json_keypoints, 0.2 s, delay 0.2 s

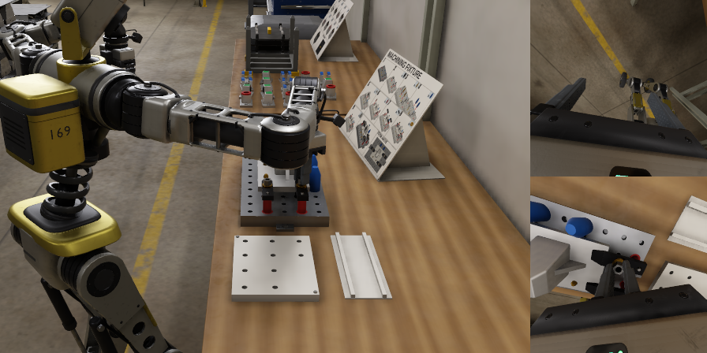R 388 -337 98, 0 0 -100, -23 -97 0, 16. L 322 321 182, 0 0 -100, 0 -100 0, 110. Base. Camera -602 -1215 690, 64 65 -41, 72 -70 2
{"right": {"points": [388.3, -336.9, 218.0, 392.2, -319.3, 98.0, 383.8, -354.4, 98.0]}, "left": {"points": [321.9, 320.9, 301.6, 321.9, 256.0, 181.6, 321.8, 386.0, 181.7]}, "base": [0.0, 0.0, 0.000]}

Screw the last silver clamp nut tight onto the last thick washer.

{"right": {"points": [388.1, -337.0, 218.0, 397.2, -333.1, 98.0, 378.6, -340.7, 98.0]}, "left": {"points": [322.2, 320.8, 301.5, 322.2, 256.0, 181.4, 322.1, 386.0, 181.6]}, "base": [0.1, 0.0, 0.000]}
